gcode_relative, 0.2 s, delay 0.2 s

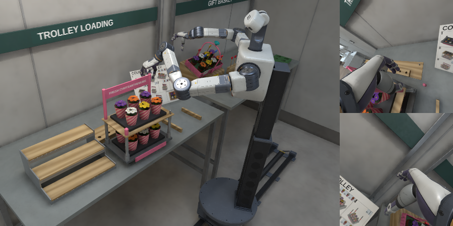R 579 -480 425, 37 -21 -91, 78 -45 43, 96, tips 15 -12 123, 21 106 124, 4 106 125, -13 107 122, -28 104 102. L 657 29 365, 0 0 -100, -98 -21 0, 36, tips 15 -21 124, 24 -72 125, 7 -72 125, -10 -40 66, -22 -39 60. Base. Camera 207 1611 1132, 16 -83 -53, -97 -22 6

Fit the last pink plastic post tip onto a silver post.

T2 G91 G1 X0.4 Y-4.6 Z-48.3 A-0.3 B0.0 C-0.5 S36.2
